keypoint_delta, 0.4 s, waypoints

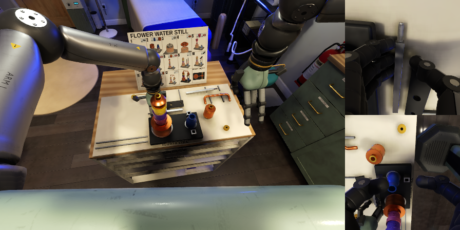R 232 400 325, 0 100 0, 21 0 -98, 33, tips 0 -26 128, 23 102 129, 0 24 131, -23 102 129. L -83 621 428, 0 100 -1, -15 1 99, 20, tips 0 19 145, 23 -19 147, 0 -19 147, -23 -19 147. Base. Head -1 57. Camera 1513, 0 84 54, 100 0 0

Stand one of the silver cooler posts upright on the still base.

R500501502499499503501499495t500500500i500500501m500500500r500500500 L500508499501499493498500512t500495500i500505500m500505500r500505500 B500500500 E500499
